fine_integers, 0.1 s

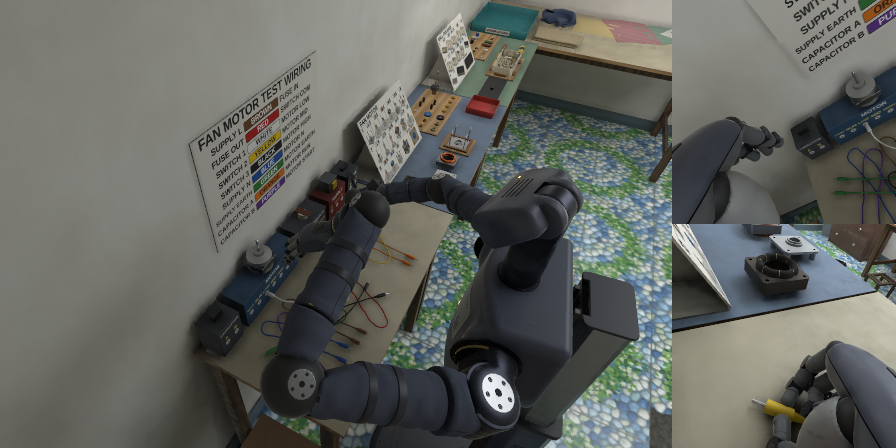R 508 -607 -4, 26 -33 -91, -79 -61 0, 1, tips 18 34 106, 19 56 108, 7 44 67, -10 41 59, -21 40 53. L 438 51 447, 0 0 -100, -100 0 0, 96, tips 15 12 123, 21 -106 124, 4 -106 125, -13 -107 122, -28 -104 102. Camera 187 613 1166, 25 -66 -70, -93 -37 1
50842,-60723,-381,25960,-12786,5746,85,1803,3400,10617,1860,5597,10774,655,4373,6673,-979,4092,5932,-2130,4045,5337,43797,5069,44662,22218,-22199,3,9600,1500,1196,12309,2112,-10563,12425,397,-10617,12531,-1257,-10692,12153,-2816,-10435,10224

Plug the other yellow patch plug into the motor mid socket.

50852,-60743,-441,25961,-12787,5748,19,1903,4700,10017,2160,4397,10074,655,4473,6473,-979,4193,5732,-2106,4065,5291,43812,5048,44657,22212,-22207,1,9600,1500,1196,12309,2112,-10563,12425,397,-10616,12531,-1257,-10692,12153,-2816,-10435,10224
